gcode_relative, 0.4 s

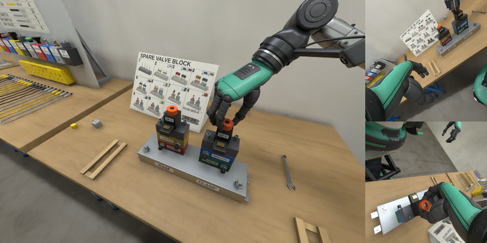R 407 -153 223, 0 0 -100, -17 99 0, 24, tips 15 28 124, 24 67 125, 6 68 125, -10 40 65, -21 39 59. L 269 329 303, -1 0 -100, -86 50 1, 55, tips 15 -12 124, 24 -81 125, 6 -82 126, -9 -40 66, -22 -39 59. Base. Camera 185 -11 426, 75 -10 -65, -11 -99 2

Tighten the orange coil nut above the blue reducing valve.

T1 G91 G1 X-0.9 Y2.0 Z-0.1 A-0.5 B-0.3 C-46.2 S7.6
T1 M100 (thumb) 1.5 10.5 -6.1
T1 M100 (index) -0.4 -5.9 -2.1
T1 M100 (middle) 0.4 -6.0 -3.6
T1 M100 (ring) 0.0 0.0 -2.5
T1 M100 (little) 0.3 0.7 -2.5
